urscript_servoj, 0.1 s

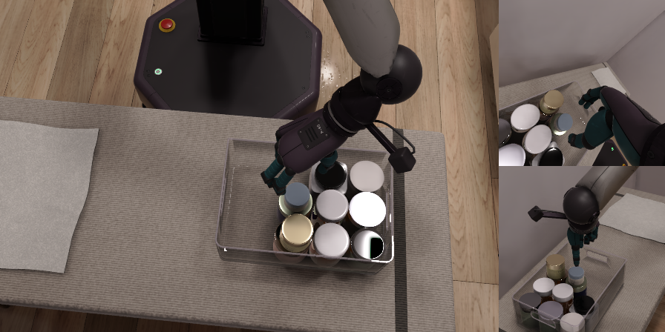R joints -22 45 20 93 123 -66 -45, 515 194 671, 0 0 -100, 47 -88 0, 62, tips 15 8 125, 23 85 125, 6 85 126, -10 40 67, -21 39 60. Torso joints 462. Camera 822 147 1432, -38 -5 -92, -10 100 -1
servoj([-0.3877, 0.7827, 0.3441, 1.6308, 2.1440, -1.1545, -0.7940])
rq_move(90)
set_thumb([0.015, 0.008, 0.125])
set_index([0.023, 0.085, 0.125])
set_middle([0.006, 0.085, 0.126])
set_ring([-0.010, 0.040, 0.067])
set_little([-0.021, 0.039, 0.060])
set_torso([0.462])

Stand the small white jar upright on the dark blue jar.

servoj([-0.3886, 0.6990, 0.3714, 1.6976, 2.1754, -1.1837, -0.7897])
rq_move(89)
set_index([0.024, 0.086, 0.125])
